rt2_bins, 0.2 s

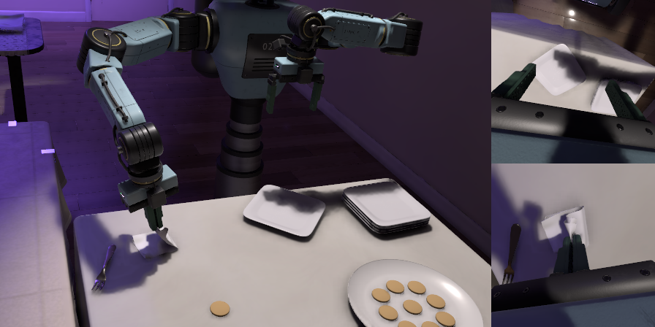R 512 -411 60, -5 17 -98, -23 96 18, 3. L 355 -37 244, 0 0 -100, 0 100 0, 110. Camera 1390 -622 737, -79 37 -49, 36 93 11

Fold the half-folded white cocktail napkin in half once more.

0 132 114 113 147 133 128 250 128 128 128 128 128 128 0
